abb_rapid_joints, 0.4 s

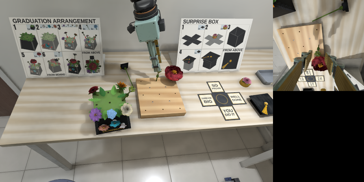R joints -6 48 104 -43 27 104, 858 -16 161, 17 -29 -94, 86 51 -1, 51. Torso joints 244. Base. Camera 340 -270 671, 50 35 -80, 63 -77 6
MoveAbsJ [-6.1,48.0,103.7,-42.9,26.5,103.6], vmax, fine, tool0;
g_MoveTo 50.6;
Set_torso [244.3];
Set_base [0.0,0.0,0.0];

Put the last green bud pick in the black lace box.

MoveAbsJ [-5.3,50.6,103.3,-46.6,24.6,106.9], vmax, fine, tool0;
